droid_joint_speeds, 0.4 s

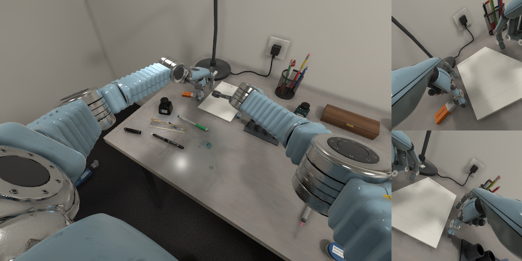R joints 83 -6 -78 31 29 -47 82, 696 183 22, 1 11 -99, 100 0 1, 46, tips 17 41 127, 16 137 127, 7 69 81, -9 63 72, -20 61 62. L joints 42 53 -28 64 59 -36 10, 699 365 21, 1 -11 -99, -100 0 -1, 46, tips 16 -41 127, 16 -137 127, 7 -69 81, -9 -63 72, -21 -61 63. Torso joints 325. Camera 132 43 538, 54 35 -77, 55 -84 0

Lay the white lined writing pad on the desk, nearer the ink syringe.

[0.04, 0.07, -0.23, 0.16, 0.12, -0.03, 0.17, 0.58, 0.000, 0.000, 0.000, 0.000, 0.000, 0.000, 0.000, 0.000, 0.000, 0.000, 0.000, 0.000, 0.000, 0.000, 0.000, -0.07, 0.03, 0.01, 0.09, -0.04, 0.01, 0.07, 0.58, 0.000, 0.000, 0.000, 0.000, 0.000, 0.000, 0.000, 0.000, 0.000, 0.000, 0.000, 0.000, 0.000, 0.000, 0.000, -0.001]
